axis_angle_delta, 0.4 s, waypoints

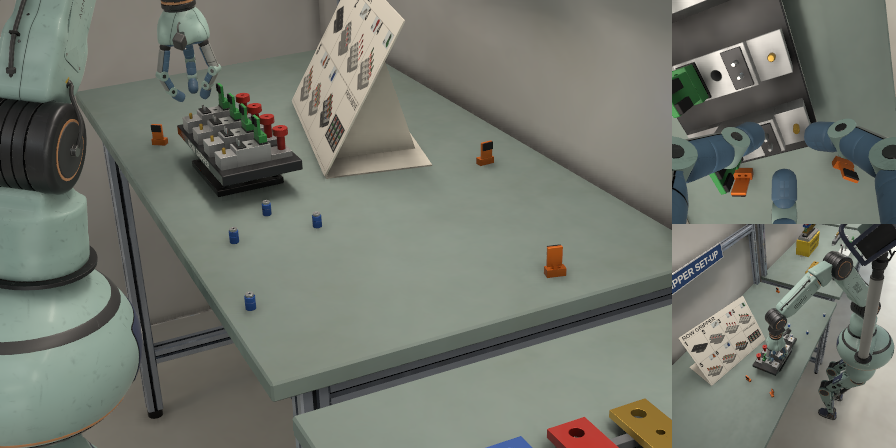R 309 437 139, 4 0 -100, -67 75 -3, 32, tips 0 -23 147, 21 12 146, -20 12 146. Base. Camera -128 -1337 724, 33 84 -43, 92 -39 -6

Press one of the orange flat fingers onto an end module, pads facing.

position: -1.4 4.8 -1.5; rotation: -0.02 0.02 1.00 34.0; gripper: 3.1; thumb: 0.0 0.0 0.0; index: 0.0 0.0 0.0; middle: 0.0 0.0 0.0
base: 0.0 0.0 0.0
